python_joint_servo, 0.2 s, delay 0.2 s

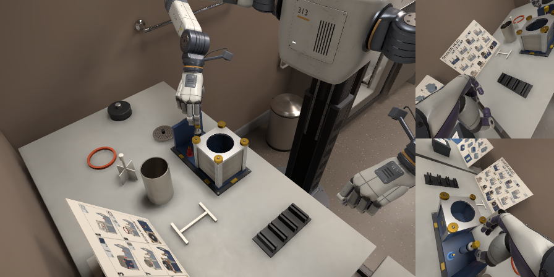R joints 97 62 -110 129 59 -46 42, 463 -160 1056, 1 1 -100, 80 60 1, 42, tips 15 18 124, 23 76 126, 7 76 126, -10 40 66, -21 39 59. L joints 80 94 -83 125 87 -50 4, 433 354 1098, 0 0 -100, -88 48 0, 20, tips 17 -23 106, 17 -72 108, 6 -44 74, -10 -40 66, -22 -39 59. Torso joints 807. Base. Camera 907 404 1678, -46 -53 -71, -73 68 -3
right.servo_j([1.693, 1.080, -1.918, 2.245, 1.035, -0.801, 0.737])
right.gripper.move(0.042)
right.move_thumb(0.015, 0.018, 0.124)
right.move_index(0.023, 0.076, 0.126)
right.move_middle(0.007, 0.076, 0.126)
right.move_ring(-0.010, 0.040, 0.066)
right.move_little(-0.021, 0.039, 0.059)
left.servo_j([1.393, 1.645, -1.448, 2.188, 1.515, -0.876, 0.062])
left.gripper.move(0.020)
left.move_thumb(0.017, -0.023, 0.106)
left.move_index(0.017, -0.072, 0.108)
left.move_middle(0.006, -0.044, 0.074)
left.move_ring(-0.010, -0.040, 0.066)
left.move_little(-0.022, -0.039, 0.059)
torso.move(0.807)
base.move(0.000, 0.000, 0.000)

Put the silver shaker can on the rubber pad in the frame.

right.servo_j([1.849, 1.127, -1.888, 2.168, 1.347, -0.841, 0.484])
right.gripper.move(0.096)
right.move_thumb(0.015, -0.011, 0.123)
right.move_index(0.023, 0.103, 0.125)
right.move_middle(0.007, 0.105, 0.125)
left.servo_j([1.391, 1.644, -1.450, 2.187, 1.512, -0.873, 0.063])
left.move_middle(0.006, -0.043, 0.073)
left.move_little(-0.021, -0.039, 0.059)
torso.move(0.808)
